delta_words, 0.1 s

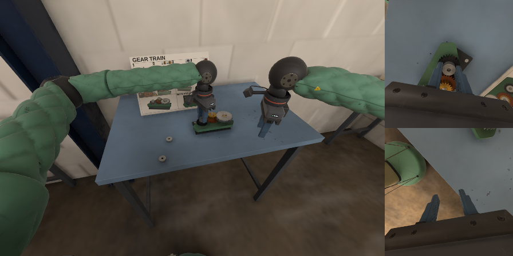R 258 363 385, 0 100 0, 26 0 96, 44. L 45 411 513, 0 100 0, -52 0 85, 27. Camera 485, 0 68 73, 100 0 0

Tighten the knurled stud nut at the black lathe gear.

R right 0 tipaway 0 L right 1 up 2 ccw 17 open 15
